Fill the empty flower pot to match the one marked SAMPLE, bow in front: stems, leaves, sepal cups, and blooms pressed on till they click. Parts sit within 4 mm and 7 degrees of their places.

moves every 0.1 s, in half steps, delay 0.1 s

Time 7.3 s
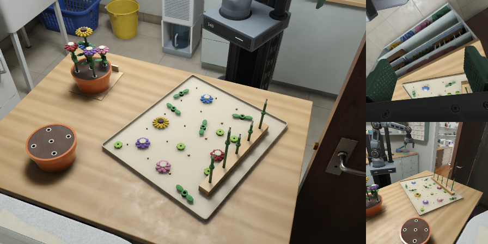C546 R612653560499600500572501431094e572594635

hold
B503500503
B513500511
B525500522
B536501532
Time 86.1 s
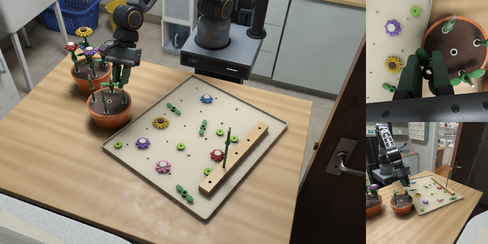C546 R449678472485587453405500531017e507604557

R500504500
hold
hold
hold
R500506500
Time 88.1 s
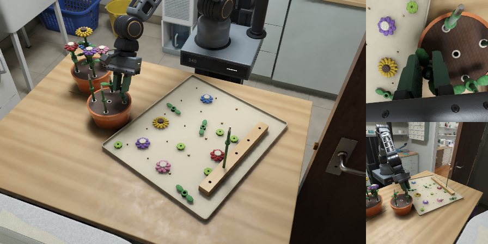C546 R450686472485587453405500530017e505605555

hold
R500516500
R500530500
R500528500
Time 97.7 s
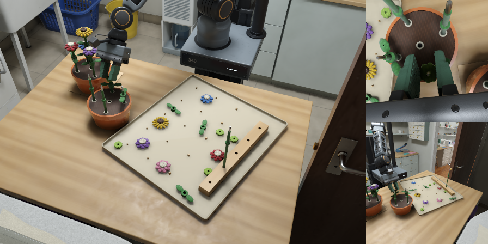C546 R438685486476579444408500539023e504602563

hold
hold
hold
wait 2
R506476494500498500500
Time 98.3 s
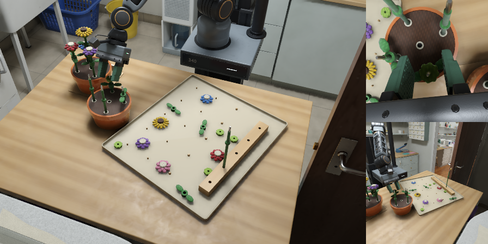C546 R438685486476579444408500539040e504602563

R515454485502496501500
R538458459505492498500
R558476431509486496500
R557492413511486497500
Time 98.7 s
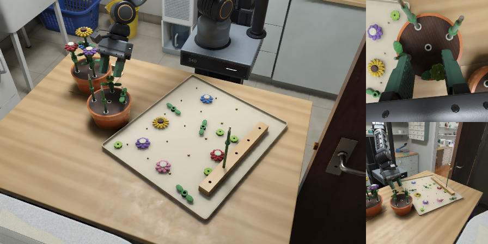C546 R443677480480581445406500535040e508602561

R543498405511488497500
R522502398514492496500
R500506395515496494500
R485516398515500494500
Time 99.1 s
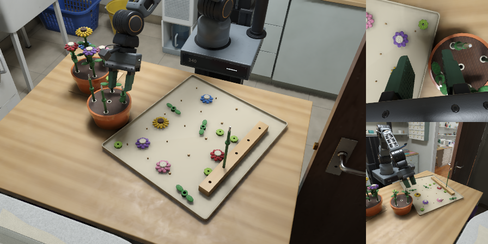C546 R451677458486587452404499527040e504612546

R480532412514500496500
R484562434511502497500
R490588460511504497500
R493598483508504498500
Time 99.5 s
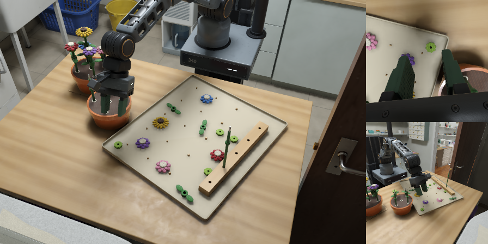C546 R447685442488591461404500528040e498628533

R498596495505504498500
R500574500503502499500
R499552502
R499530502500500500500
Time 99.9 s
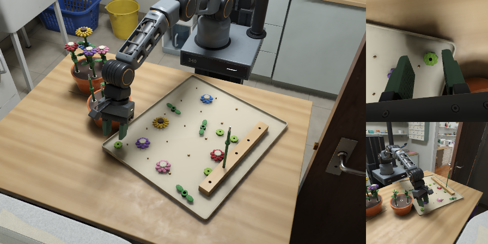C546 R447704440489594466405500531040e496639527

R499516502
hold
R500502500
hold
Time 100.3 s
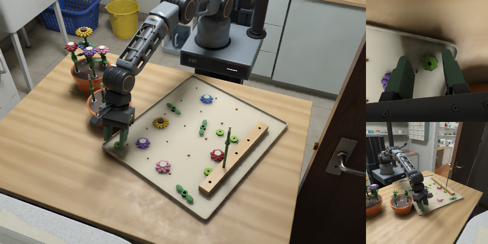C546 R447709440489594466405500531040e495641527

hold
hold
R500518500
R498536499
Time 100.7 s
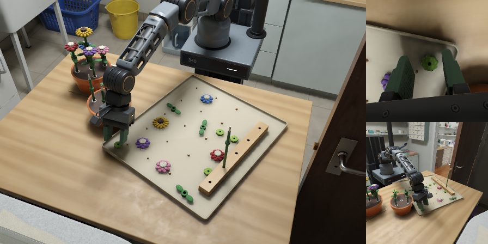C546 R447710440489593466405500531040e495642527

R498536499
R500524500500502500500
R502512501
R500506500
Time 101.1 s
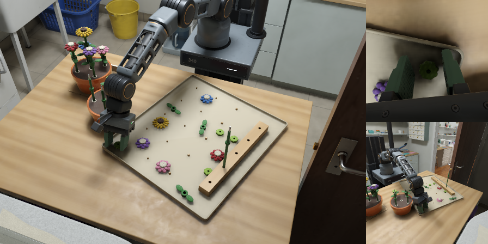C546 R447716440489594466405500531040e495644526

hold
R499500502500500500480
hold
hold
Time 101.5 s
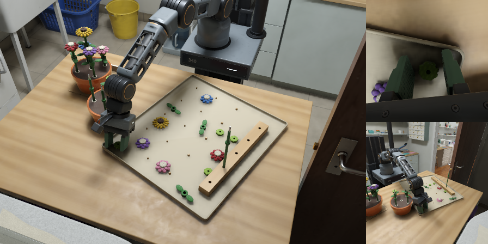C546 R447717440489594467405500531040e495644526

hold
hold
hold
hold
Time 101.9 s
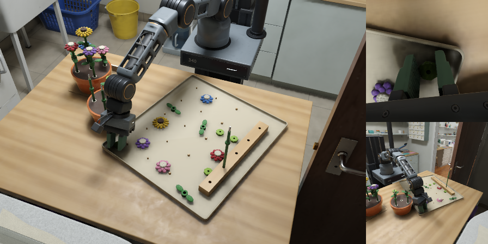C546 R447716440489594467405500531024e495644526

hold
R500500500500500500495
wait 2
R500472500
R500444500500498500500
R500416500500496500500
R502402501500494500500
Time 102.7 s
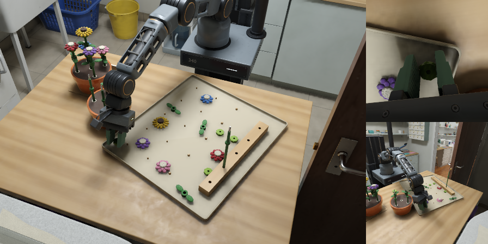C546 R447708440489594466405500530024e495640527

R502392501500494500500
R501392507501494498500
R503402529501494498500
R506416551500494500500
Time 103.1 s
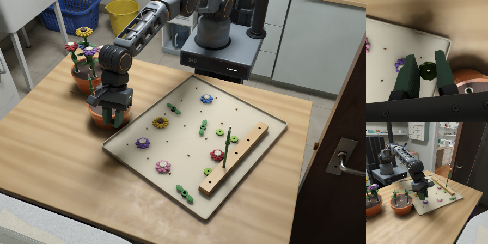C546 R447685441491594466403500526024e497631531

R508440577
R507470595
R507494600503502499500
R506506592503504499500
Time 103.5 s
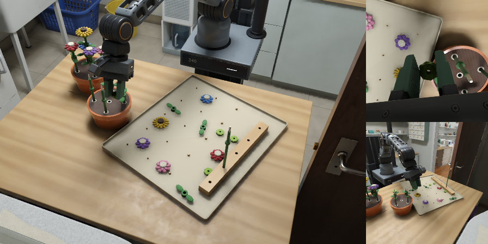C546 R448674459491593465403500524024e502612547

R506518567501504498500
R504524543500504500500
R502520522
R500512509
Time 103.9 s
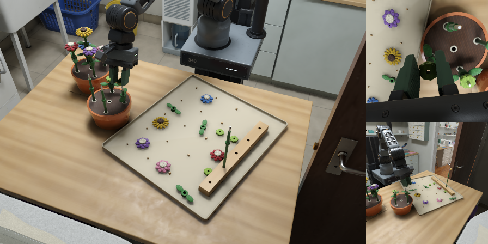C546 R450678472490593466404500527024e505607553

hold
R499504502
hold
R500500500
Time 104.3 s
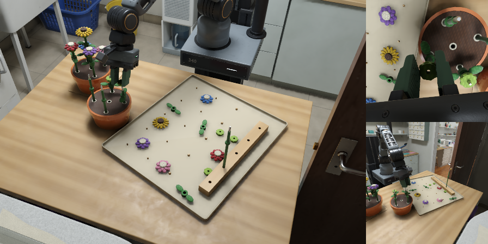C546 R450679473490594466404500527024e505607553

hold
hold
R500508500
R500514500
R500516500
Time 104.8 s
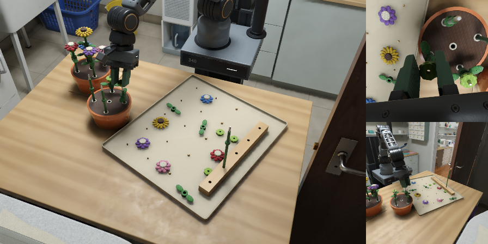C546 R450680473490593466404500527024e505607553

R500514500
R500510500
hold
hold
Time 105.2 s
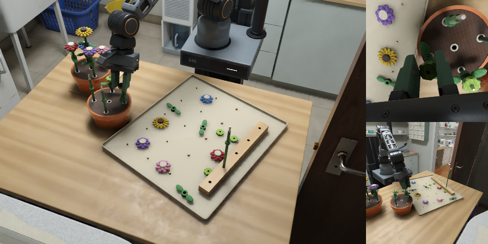C546 R450683473490593466404500527024e504607553

hold
R500508500
R500516500
R500516500
R500512500501500498517
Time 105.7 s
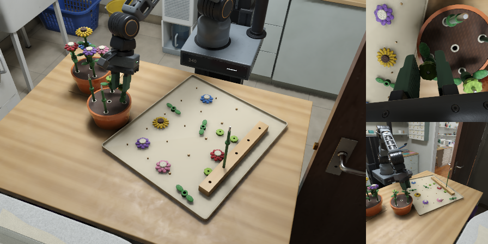C546 R450685473490594466404500527024e504608552

hold
hold
hold
hold
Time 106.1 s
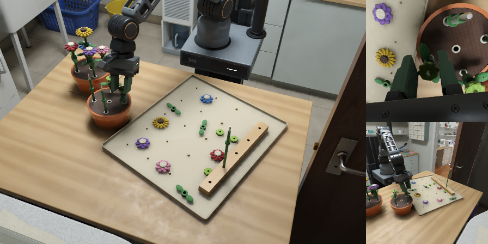C546 R450686473491594466404500527039e503608552

hold
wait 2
R503476499499500502500
R512454502499496502500
R544456515495486502500
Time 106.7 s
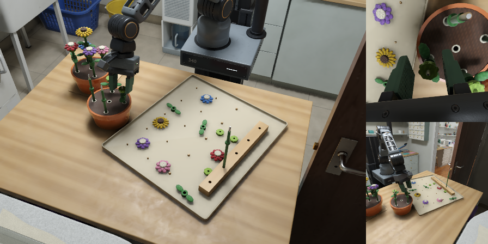C546 R450682473490593466404500527041e505606553

R574474522487478502504
R587488525485472503500
R586500526486470501509
R578512524484468500500
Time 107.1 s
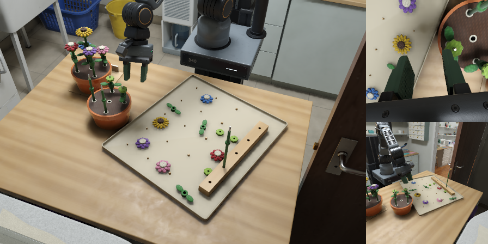C546 R466678477495590456400499509041e515599564

R574520522482468499510
R570526522483468498500
R566528520484468496505
R564528521484470496500
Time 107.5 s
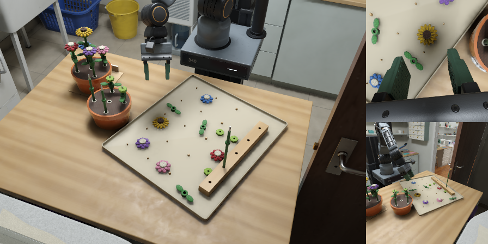C546 R482682482508583445401500485058e520596570

R564528521484470496503
R564528521485468494500
R564530521485466494500
R564532521486466492500
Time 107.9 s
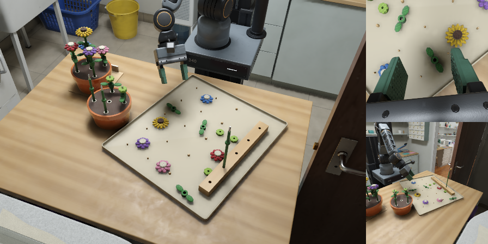C546 R497688487524576439407500463061e521595571

R565532522486466492500
R564532524486468492500
R566536525489468492500
R566540525491468491500
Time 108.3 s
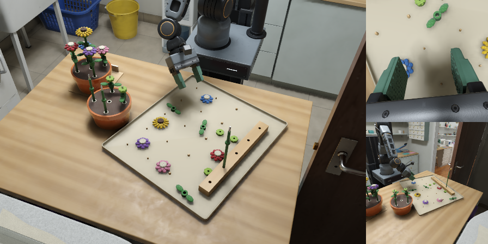C546 R511695492543567440419500441061e519597567

R561542522492472493500
R546538516497480496500
R530532512501488498500
R515522506
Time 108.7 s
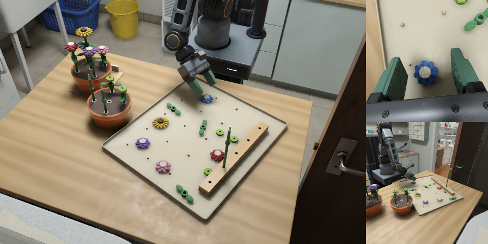C546 R523704496556563447431500428061e516600560

R505514503500498500500
R502506501
R500502500
hold
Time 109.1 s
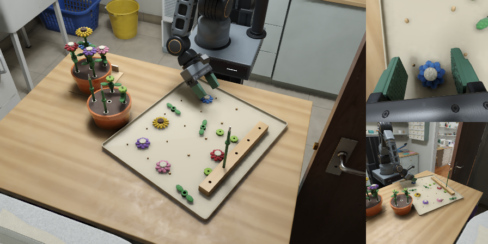C546 R524707496557563447432500427061e516601558

hold
R500520500
R500538500
R500536500
R500524500
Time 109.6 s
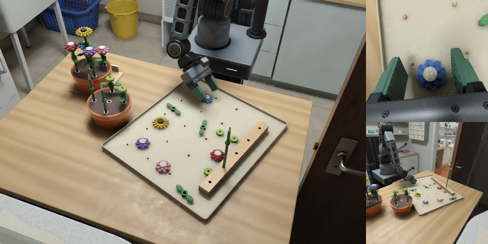C546 R524711496557563447432500427061e514603555

R500512500
hold
hold
R499500502500500500472
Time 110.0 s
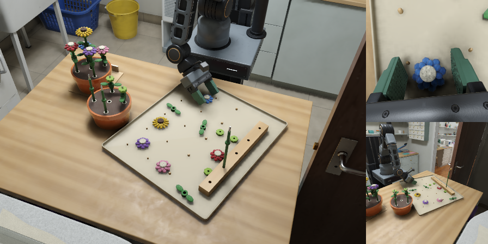C546 R524714496557563447432500427061e512605552

hold
hold
hold
hold
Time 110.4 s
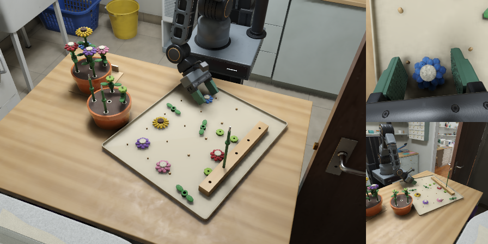C546 R524714496557563447432500427055e512605552

hold
hold
hold
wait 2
R494476499500504500500
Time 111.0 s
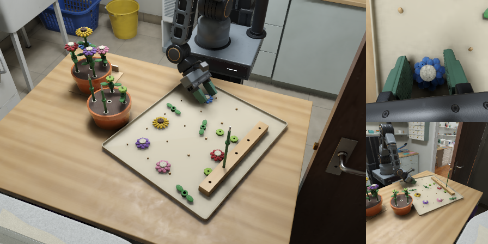C546 R524714496557563447432500427044e512605552

R481452497498508499500
R455442494498518499500
R429442488500528500500
R415448488500534500500
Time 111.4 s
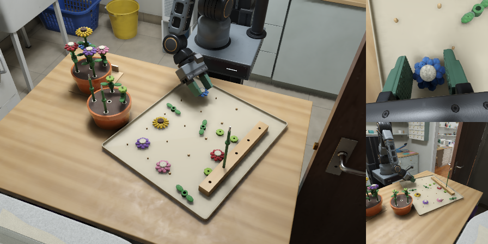C546 R515703495550563440423500436044e515599562

R413454489500536500500
R414458487500536500500
R414458487500536500500
R414458487499536502500
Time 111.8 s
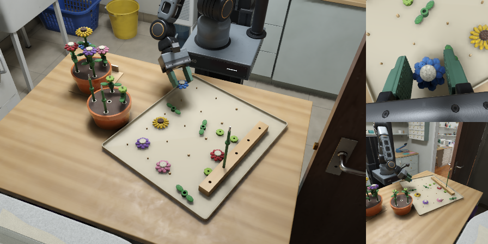C546 R496693493532562429409501459044e516597569

R411458488501538503500
R409458487500538500500
R406456488500536500500
R404456488500534500500
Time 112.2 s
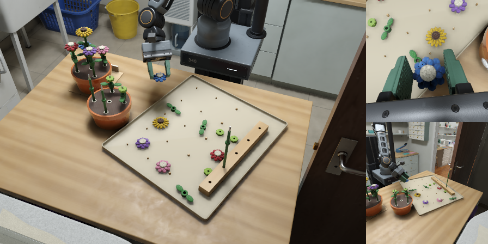C546 R475684490511563423401501486044e516596573

R401454489499536502500
R399458488499534502500
R399462488500530500500
R401474489500526500500
